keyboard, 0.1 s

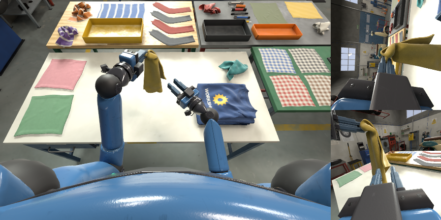R 35 562 439, -67 -4 74, 74 0 67, 28. L -92 424 481, 36 24 90, -9 97 -23, 4. Base. Head 0 62. Camera 1666, 0 88 47, 100 0 0

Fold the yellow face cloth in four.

R> a3 r1 w4 L> x4
